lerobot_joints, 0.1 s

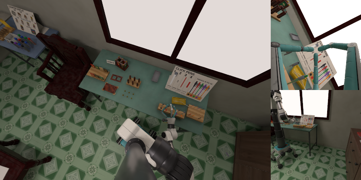R joints -16 38 -44 114 50 21 22, 441 -30 978, 79 62 6, 49 -68 55, 15, tips 0 -13 167, 12 7 167, -12 7 167. Torso joints 540. Base. Head 39 69. Camera 14 28 2038, 28 23 -93, 63 -78 0
{"j1.pos": -15.8, "j2.pos": 37.6, "j3.pos": -43.6, "j4.pos": 113.8, "j5.pos": 49.8, "j6.pos": 21.2, "j7.pos": 21.9, "grip.pos": 8, "thumb_x.pos": 0.0, "thumb_y.pos": -13.3, "thumb_z.pos": 167.1, "index_x.pos": 12.2, "index_y.pos": 6.9, "index_z.pos": 166.9, "middle_x.pos": -12.0, "middle_y.pos": 6.9, "middle_z.pos": 166.9, "t1.pos": 539.5, "forward.pos": 0.0, "left.pos": 0.0, "turn_left.pos": 0.0, "pan.pos": 39.1, "tilt.pos": 68.8}

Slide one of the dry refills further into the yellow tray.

{"j1.pos": -5.5, "j2.pos": 46.7, "j3.pos": -52.7, "j4.pos": 110.9, "j5.pos": 43.9, "j6.pos": 23.2, "j7.pos": 27.9, "grip.pos": 9, "thumb_x.pos": 0.0, "thumb_y.pos": -13.5, "thumb_z.pos": 167.2, "index_x.pos": 12.4, "index_y.pos": 7.1, "index_z.pos": 167.0, "middle_x.pos": -12.2, "middle_y.pos": 7.1, "middle_z.pos": 167.0, "t1.pos": 539.6, "forward.pos": 0.0, "left.pos": 0.2, "turn_left.pos": 0.0, "pan.pos": 39.1, "tilt.pos": 68.8}
